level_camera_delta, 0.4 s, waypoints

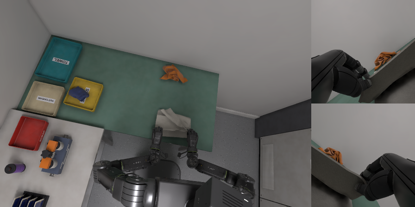R 344 1147 178, 3 70 71, 8 -71 70, 0, tips 14 36 103, 17 49 106, 2 48 106, -11 41 103, -23 44 92. L 155 1147 188, 16 70 70, -8 71 -70, 0, tips 15 -37 103, 19 -48 105, 3 -45 105, -11 -40 102, -23 -43 92. Base. Camera 1213, 10 95 30, 99 -11 0

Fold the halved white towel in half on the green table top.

R500501496501501500499t501515493i500488496m501493497r500501500 L500501496501500500500t500485493i498512496m500504498 B500500500
